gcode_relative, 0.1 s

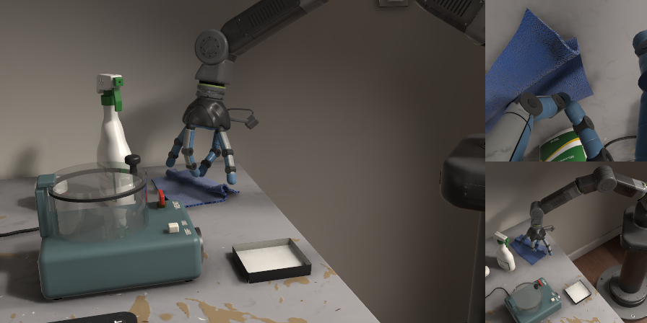R 601 278 789, 5 24 -97, 20 95 24, 0, tips 0 -5 146, 92 0 145, 0 8 146, -92 0 145. Camera -48 1204 1145, 49 -83 -29, -86 -50 -1

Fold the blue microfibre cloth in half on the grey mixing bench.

G91 G1 X0.5 Y0.1 Z-1.9
M100 (index) 2.2 0.0 -1.8
M100 (ring) -2.2 0.0 -1.8
